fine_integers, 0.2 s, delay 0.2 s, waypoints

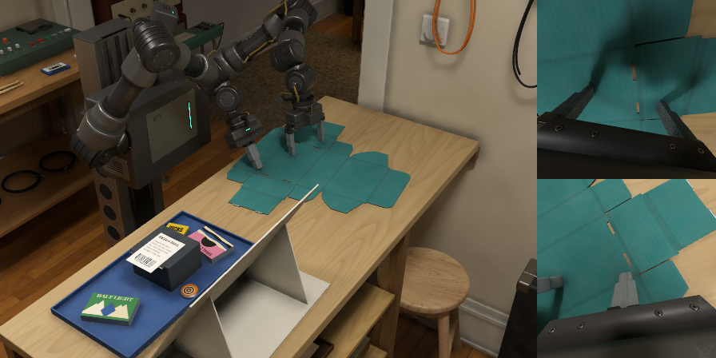R 446 9 868, 51 -8 -86, -16 -99 -1, 0. L 503 187 866, 14 -4 -99, 26 97 0, 110. Base. Camera 1380 -1245 1879, -48 67 -56, 82 57 -1
44623,934,86808,29850,-2402,8232,0,50338,18708,86606,3864,29756,-280,11000,0,0,0

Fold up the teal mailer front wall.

42931,944,86322,29676,-3090,8021,2,49707,18418,86207,4693,29670,-254,11000,8,0,2
